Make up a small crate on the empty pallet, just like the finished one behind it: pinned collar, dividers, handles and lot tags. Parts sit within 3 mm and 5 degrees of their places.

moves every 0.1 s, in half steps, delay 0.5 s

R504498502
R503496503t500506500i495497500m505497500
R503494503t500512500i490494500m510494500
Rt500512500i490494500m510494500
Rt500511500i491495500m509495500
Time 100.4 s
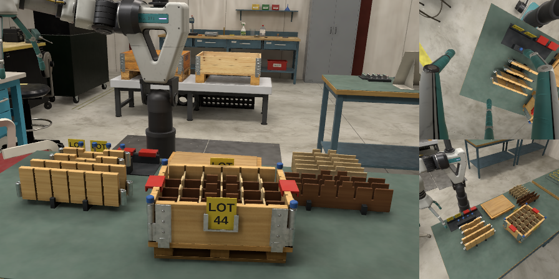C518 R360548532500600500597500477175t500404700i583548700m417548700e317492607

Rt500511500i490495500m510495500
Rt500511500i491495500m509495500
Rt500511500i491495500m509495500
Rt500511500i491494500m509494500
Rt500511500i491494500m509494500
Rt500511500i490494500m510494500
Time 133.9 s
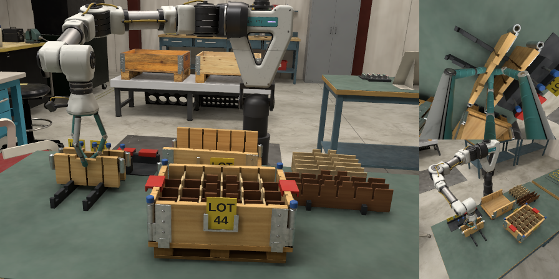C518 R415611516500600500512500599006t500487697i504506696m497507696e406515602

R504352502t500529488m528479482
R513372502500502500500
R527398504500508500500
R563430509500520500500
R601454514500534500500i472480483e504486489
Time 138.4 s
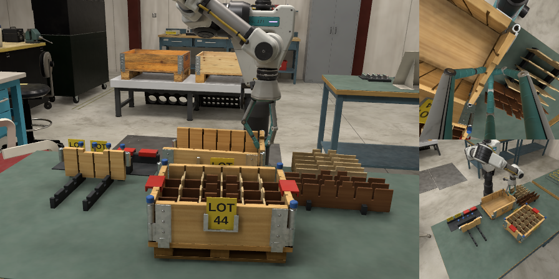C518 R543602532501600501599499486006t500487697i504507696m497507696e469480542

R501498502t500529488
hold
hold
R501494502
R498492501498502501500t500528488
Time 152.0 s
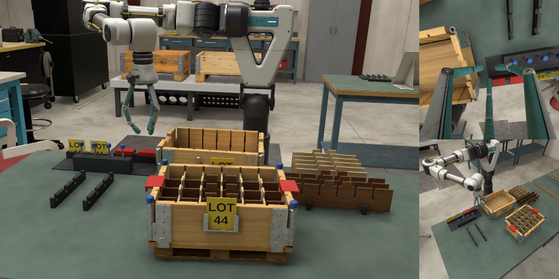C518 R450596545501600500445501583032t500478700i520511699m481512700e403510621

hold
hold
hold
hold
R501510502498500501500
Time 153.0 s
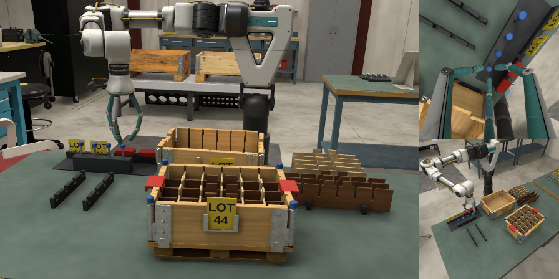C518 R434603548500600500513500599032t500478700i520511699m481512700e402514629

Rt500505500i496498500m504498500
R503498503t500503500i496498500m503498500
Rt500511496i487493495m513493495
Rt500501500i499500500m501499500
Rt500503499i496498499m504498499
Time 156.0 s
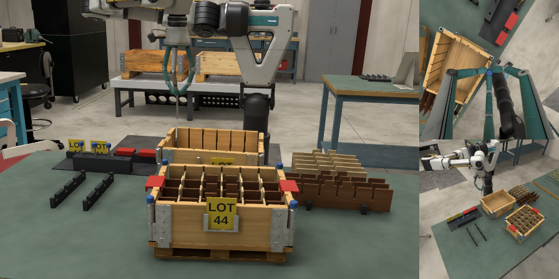C518 R476568565500600500513500599011t500489698i511506699m490506699e404501614

R489526509
R497524505
R503522503
R504524502
R504530502
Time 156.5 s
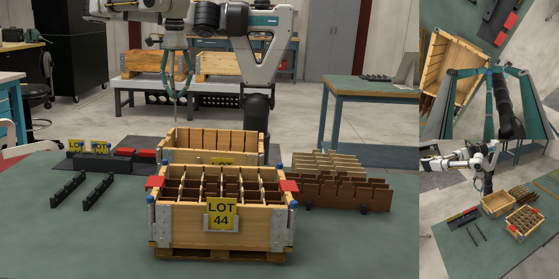C518 R473572566501600501513499599011t500489698i511506699m490506699e403505618

R503540503502500499500
R501546502500500497500
R501548502
R503542503t500508498i487491495m513494495
R504536502
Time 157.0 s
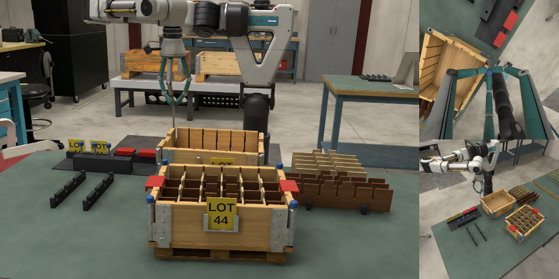C518 R473578566500600501512499599011t500489698i511506699m490506699e403507620

R506538500
R504544502500500503500i488492495m511494496
R504540502t500507498i489493495m510495496
R504532502i490494496m509495497
Rt500506498i491494496m509496497
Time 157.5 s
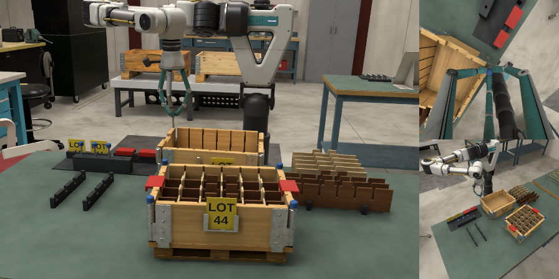C518 R473588567502600501513498599011t500488699i511506699m490506699e403509620

hold
R503502503
Rt500507498i489492495m510494496
Rt500508498i487492495m512493495
Rt500509498i486491494m513492495
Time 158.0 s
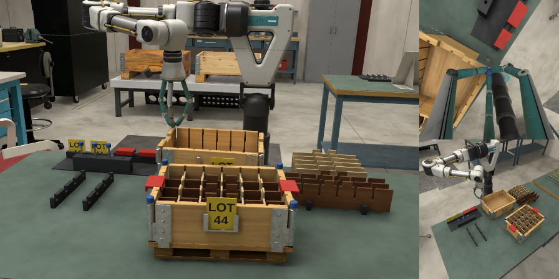C518 R473595566501600501512499599011t500488699i511506699m490506699e403510618

Rt500504499i493495498m507496498
Rt500500499i501500500m500501500
Rt500499500m499501500
Rt500498500i501501500m498501500
Rt500497501i501501500m497501500
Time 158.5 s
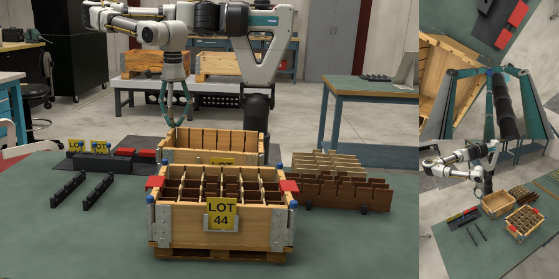C518 R473595566501600501513499599011t500489699i511506699m490506699e403510618

Rt500496500i502501499m497501500
Rt500495501i502501500m496502501
Rt500495501m495502501
R504488502t500495501
R504468502m494502501
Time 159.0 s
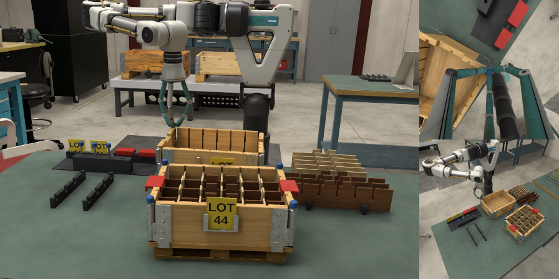C518 R473595566501600501512499599014t500487698i513507699m489507699e403510618

R497450500t500498501m496502501
R486444496m499500500
R461460488t500497500i504502500m497502500
R430484476t500497500i504503500
R398508466t500497500
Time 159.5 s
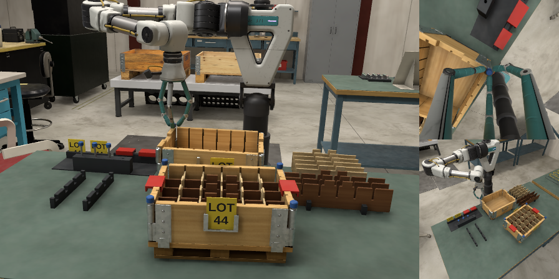C518 R473594567501600501512499599023t500482699i515509699m484509699e403510618

R376526458498500501500
R365536455
R362540454e503522547
R365542455e504518533
R370544458e503512519
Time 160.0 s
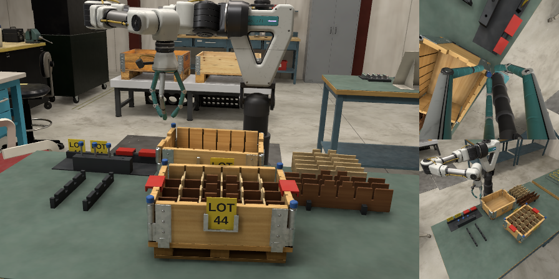C518 R463588563501600501513499599031t500478699i519511699m481511699e403511627

R391542464497500503500e501506507
R421540475
R453530485
R479518494
hold
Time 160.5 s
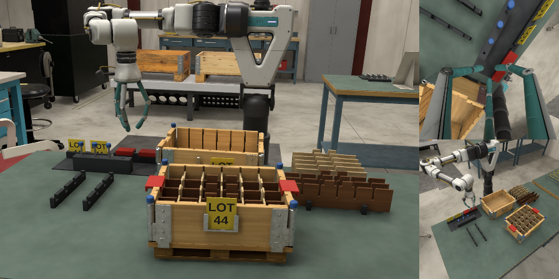C518 R434596553501600501512499599032t500478699i519511699m480512699e403515635

hold
hold
R504508502
R504520502t500502500i498499500m502499500
R503528503t500505499i493496498m507496498
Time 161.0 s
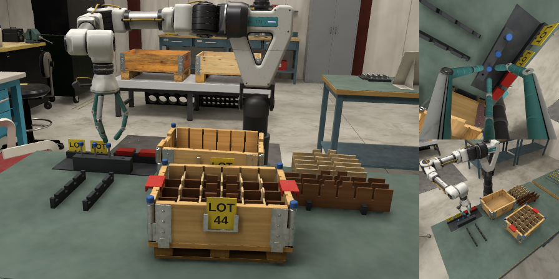C518 R422603549501600500512500599032t500478699i519511699m480512699e403515635

R501526502t500501500i499499500m501499500
R503518503t500503501i497498501m503498501
Rt500503501m502499501
Rt500504500i496498500m504498500
Ri497498499
Rt500513495i483490493m516490493
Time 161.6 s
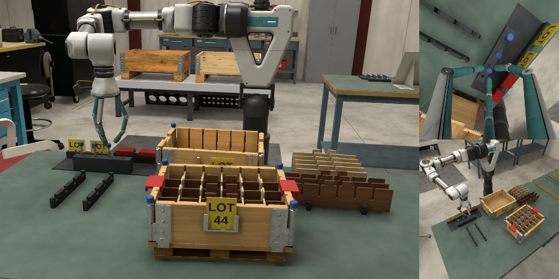C518 R423606549500600500513500599023t500481699i515509698m485509698e403515634

Rt500502500i499499500m501499500
Rt500505499i494497498m507496498
Rt500514495i482490492m518489492
Rt500523490i471484485m529483485
Rt500520492i475486488m526485487
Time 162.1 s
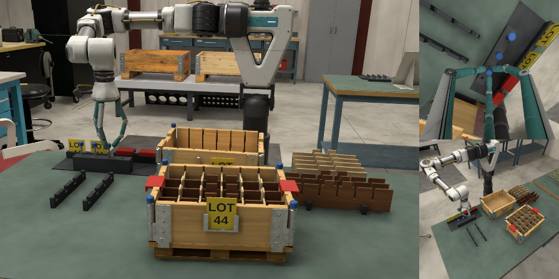C518 R423608549500600500513500599015t500485699i512507699m488507699e403515634

Rt500518493i477486489m524485488
R503492500m524484488
R503474500
R503452500
R504422502
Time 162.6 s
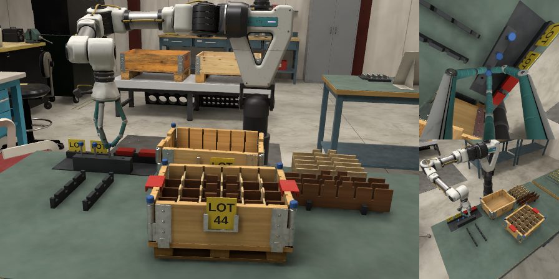C518 R423608549500600500513500599009t500488698i509506698m490507698e403515634

R506400500
R518398490
R535408476501500502500
R566422454
R592434432
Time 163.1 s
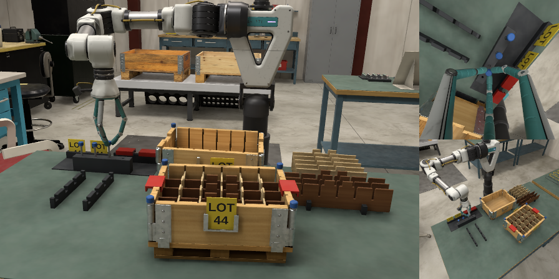C518 R423604549500600500513500599009t500488698i509506698m490507698e403515635

R612440418e507458384
R619446412
R621448414
R622450415
R619452415
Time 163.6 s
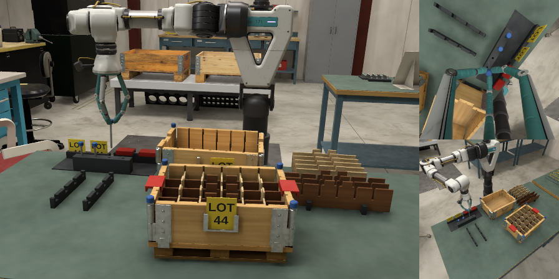C518 R429585544500600500513500599009t500488698i509506698m490507698e402512626

R613454420e546460385
R593462434e543466408
R571470453t500517494i476487489m524483488
R542482475
hold
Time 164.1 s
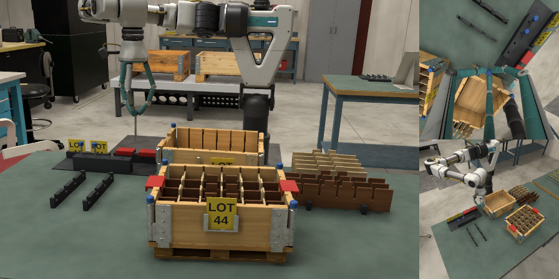C518 R454574525499600500513500599009t500488698i509506698m490507698e408502597

R506494498
Rt500517494i478488490m524485488
hold
hold
hold
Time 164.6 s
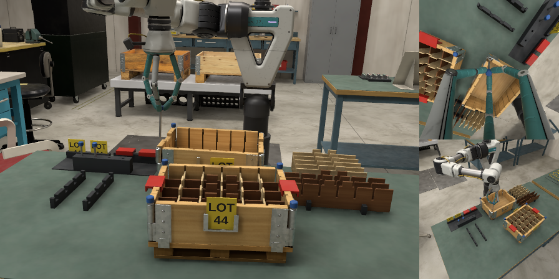C518 R470568514499600501512499599009t500488698i508506698m490506698e415497583

Rt500516494m523485489
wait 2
R494508505499500498500
R488520510500500497500
R482528513
R483530511500500497500
R489526509
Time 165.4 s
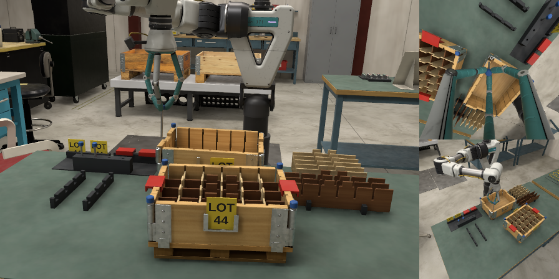C518 R470568513500600500513500599010t500488698i509506698m490506698e415497583

R497524505
R501522504
R503522503
R503528503
R503534503
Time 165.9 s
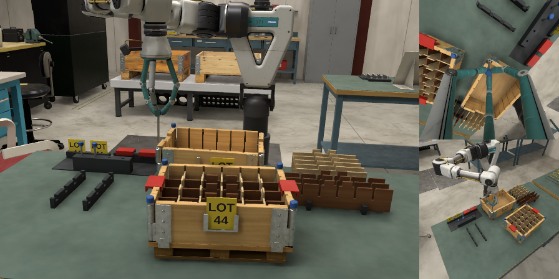C518 R466573515502600500513500599010t500488698i509506698m490506698e413500586

R504538502
R504538502
R507526496
R510514494
R507510496499500498500
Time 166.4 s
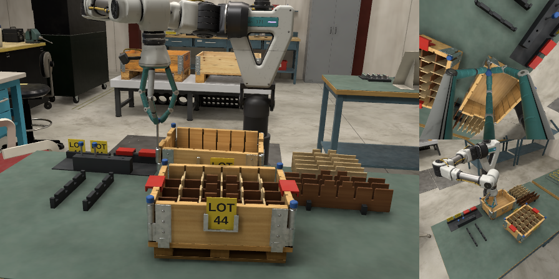C518 R466579515502600500513500599010t500488698i509506698m490506698e412502587

R503512503497500497500
R500516506
R500518506
hold
R503508500
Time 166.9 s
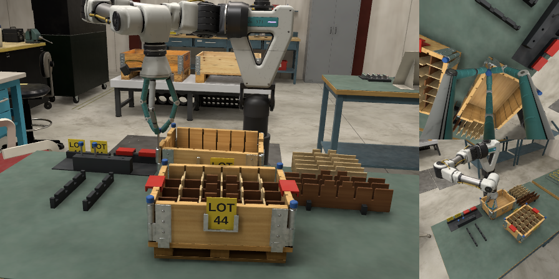C518 R467585514502600500513500599010t500488698i508506698m490506698e413504585

hold
hold
hold
R501516502501500502500e498502501
R500532503e503502495
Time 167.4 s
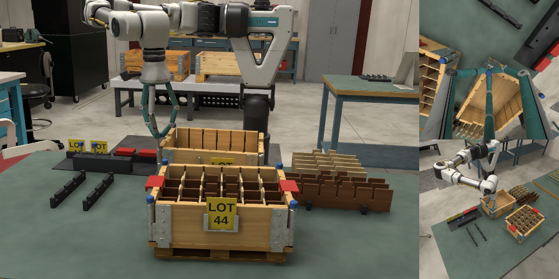C518 R467588515503600499513500599010t500488698i508506698m490506698e412506586

R500540503e502508496
R501532504501500502500i479487490m524485488
R503518503
R503508503
hold
Ri477487489
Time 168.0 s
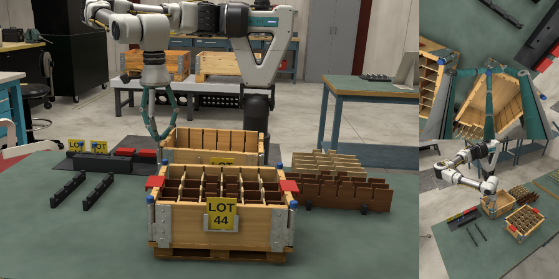C518 R466592515503600500513500599010t500488698i508506698m490506698e413506585

hold
hold
Rt500508497i488493495m513492494
Rt500501500i500500501m501500500
Rt500499500i501500500m499500500
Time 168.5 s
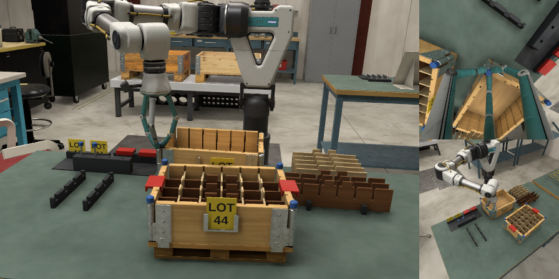C518 R466596515502600500513499599010t500487698i509505698m490506698e413507585

Rt500499500i501501500m499501500
Rt500498500i501501499m499501500
Ri502501500m498501500
Ri501501500
Rm498501500
R503486503
R503464503
R491452511i502501500m498502500
R471456522t500498501i503501501m498501501
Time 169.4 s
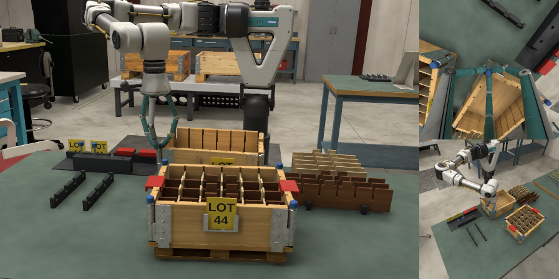C518 R466596515502600500513499599016t500484698i512507698m488507698e413507585

R440476543t500494501i507503501m495503501
R407500563500500503500i506503501
R381520580t500496500
R371532589
R366536590m499500500
R368538588500500503500
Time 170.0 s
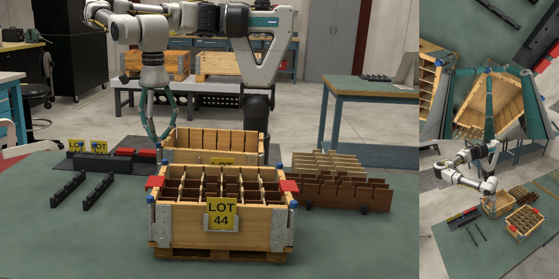C518 R463589517502600500513499599021t500483699i514508699m485509699e410505591

R369538587
R374538586
R387532577
R411526562500500503500
R443516541
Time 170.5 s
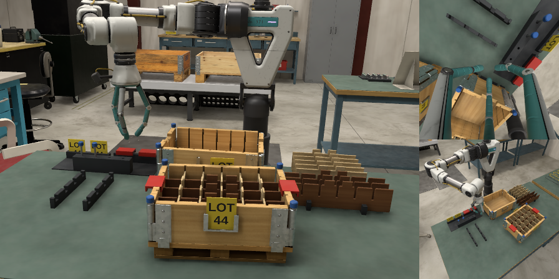C518 R438594533502600500513500599031t500478699i519511699m481511699e403512618

R473506520
R492500509
R500498503
hold
hold
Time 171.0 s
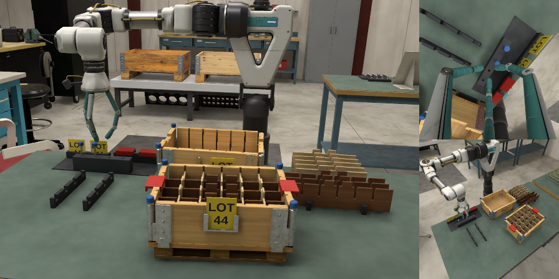C518 R413602549501600499513500599031t500478699i519511699m480511699e403515637

R504508502
R504520502t500502500i499499500m502499500
R504528502t500505499i493496498m507496498
R504528502t500501500i498499500m501499500
R504518502t500504501i497498501m503498501
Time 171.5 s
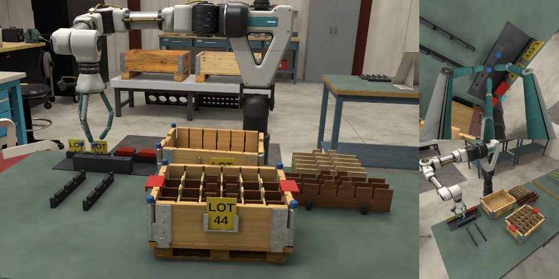C518 R411603550500600499513501599031t500478699i519511699m480511699e403515639

R503508503t500503501i498499501m502499501
Rt500505500i496498500m504498500
Rt500506498i494496498m506497498
Rt500516494i480489492m520489492
Rt500502499i497498499m503498499
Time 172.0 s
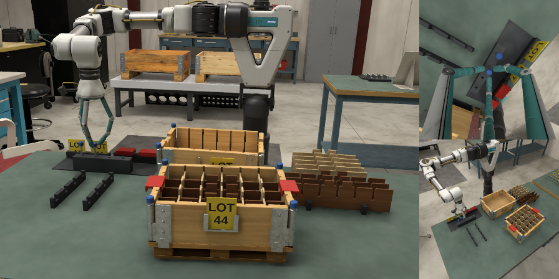C518 R411608550500600500513500599024t500481699i516509699m484509699e403516637

Rt500508498i489494496m511493496
Rt500515495i480489492m519488492
Rt500518493i477488489m523487489
Rt500516494i480489491m521488491
Rt500514495i482489492m519489492
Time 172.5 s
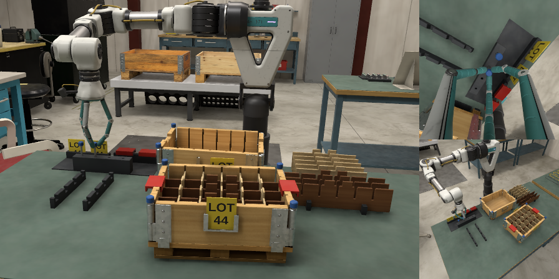C518 R411608550500600500513500599011t500488698i510506699m489506699e403516638

R503494500m518488492
R503476500t500513495i483490492m518489492
R504450502t500513496
R504414502i483490493
R504386502
R503372503t500513496i484491493m517489493e502500509
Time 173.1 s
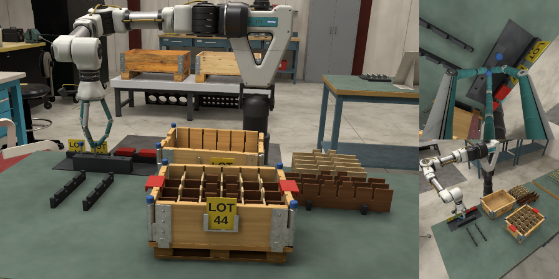C518 R411608550500600500513500599010t500489698i509505698m489506699e403516638

R506372500t500512496m516490493e500498500
R520390496t500511496i485492494m515490494e500496487
R539414488t500510496i486492494m514491494
R576440475503500500500
R608460461t500510497
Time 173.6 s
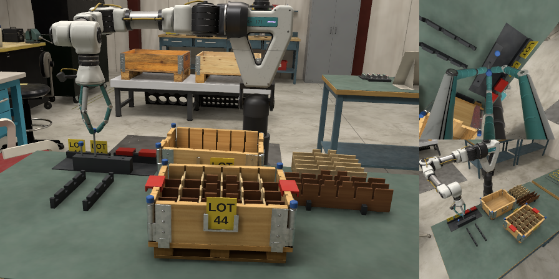C518 R411591550500600499513501599010t500488698i509505699m489506699e403515640

R632474451t500512496i485492493m516490493e499474415
R644482447t500513496i483491493m517489493
R648484448
R648486448i484491493e515464393
R648486448e522456387
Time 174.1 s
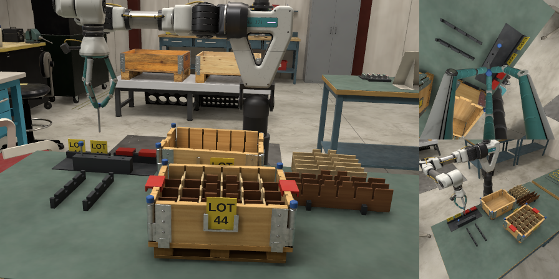C518 R421574547500600500513500599010t500488698i509505699m489506699e403513633

R646484447t500511496i485492494m516490493
R645486448
R645486448i486492494m515490493
R648486448
R648486448
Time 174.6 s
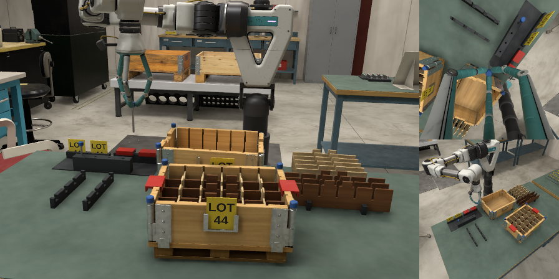C518 R451571535499600500513500599010t500488698i509506698m489506699e405505609

R648486448e576470383
R648488448
R646488447
R646486447
R640488449
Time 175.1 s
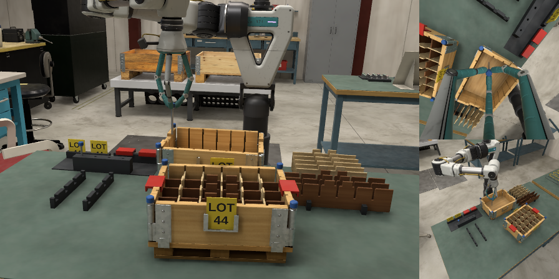C518 R482569523499600500513500599010t500488698i509506698m489506699e416498581

R632494454i485491494m516490493
R605504466
R574510476
R539508488
R517504496
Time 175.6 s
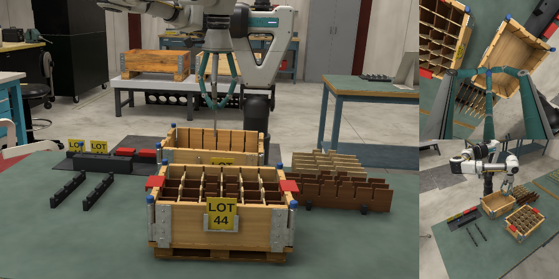C518 R512566512499600501513499599010t500488698i509506698m489506699e437493557

hold
hold
hold
R515504503
R531512503e522500486
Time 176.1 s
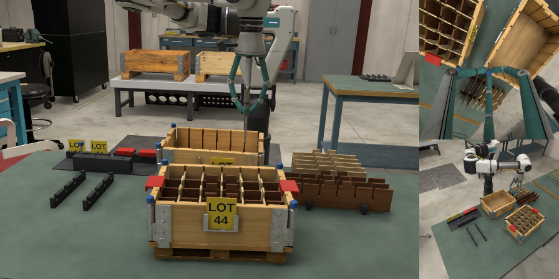C518 R527568506500600500513500599010t500488698i509505699m489506699e449493548

R545518501
R554522502501498502500
R551522501
R543520501
R528518500
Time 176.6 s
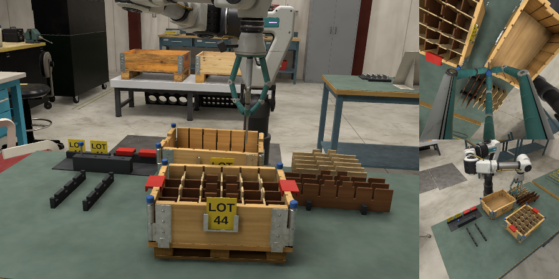C518 R529569506500600500513500599010t500488698i509505699m489506699e450493547

R515518503
R505520503
R503522503
R501530502499500498500
R503540503
